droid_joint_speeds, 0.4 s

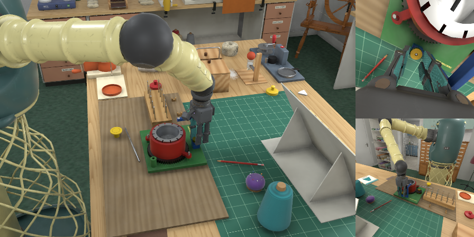R joints 109 47 38 104 -84 -51 48, 702 -326 72, 0 0 -100, -1 100 0, 32. Torso joints 843. Base. Camera 218 -1276 919, 31 75 -58, 92 -38 0

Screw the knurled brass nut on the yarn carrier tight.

[0.00, 0.00, 0.00, 0.00, 0.00, 0.01, -0.03, 0.83, 0.000, 0.000, 0.000, 0.000]
